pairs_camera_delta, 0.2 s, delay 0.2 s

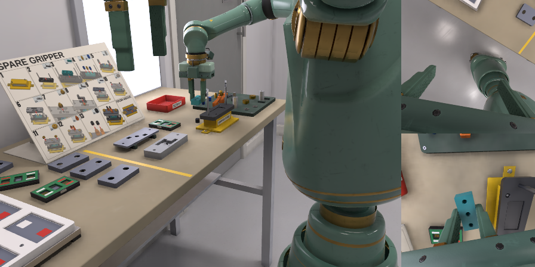R -10 -122 1269, 3 93 36, 95 9 -31, 27. L -80 -113 526, 4 93 35, 26 -35 90, 110. Base. Camera 400, -4 -93 -35

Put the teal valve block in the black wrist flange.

R: position x=+54 y=+1 z=-59 rotation rx=-0.1 ry=+9.7 rz=+3.2 grip=-9 | L: position x=+0 y=+0 z=+0 rotation rx=+0.0 ry=+0.0 rz=+0.1 | base forward=+0 left=+0 turn_left=+0.0
